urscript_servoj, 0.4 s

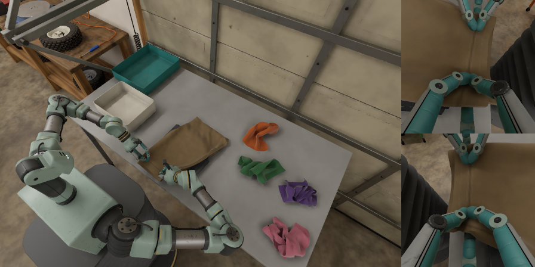R joints 58 54 -77 130 -110 53 -92, 357 -60 885, 0 75 -67, 81 -39 -43, 1, tips 0 -5 148, 6 2 148, -11 9 148. L joints 79 54 -104 127 -97 36 -93, 367 68 884, -1 -74 -67, -82 -38 43, 1, tips 0 6 148, 7 1 147, -10 -8 150. Torso joints 346. Base. Camera 78 -497 1959, 46 33 -83, 58 -82 0
servoj([1.0100, 0.9394, -1.3414, 2.2665, -1.9222, 0.9321, -1.5984]) # right
rq_move(253) # right
set_thumb([0.000, -0.005, 0.148]) # right
set_index([0.006, 0.002, 0.148]) # right
set_middle([-0.011, 0.009, 0.148]) # right
servoj([1.3854, 0.9468, -1.8102, 2.2170, -1.6860, 0.6244, -1.6154]) # left
rq_move(253) # left
set_thumb([0.000, 0.006, 0.148]) # left
set_index([0.007, 0.001, 0.147]) # left
set_middle([-0.010, -0.008, 0.150]) # left
set_torso([0.346])
set_base([0.000, 0.000, 0.0000])

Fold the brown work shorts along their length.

servoj([0.9705, 0.9828, -1.2808, 2.2910, -1.7870, 0.8934, -1.5348]) # right
rq_move(255) # right
set_thumb([0.000, 0.008, 0.140]) # right
set_index([-0.009, -0.005, 0.138]) # right
set_middle([0.003, -0.002, 0.139]) # right
servoj([1.3488, 1.0218, -1.7685, 2.2960, -1.6712, 0.5631, -1.4197]) # left
rq_move(252) # left
set_thumb([0.000, -0.007, 0.141]) # left
set_index([-0.009, 0.005, 0.138]) # left
set_middle([0.009, 0.005, 0.138]) # left
set_base([0.000, 0.000, -0.0004])
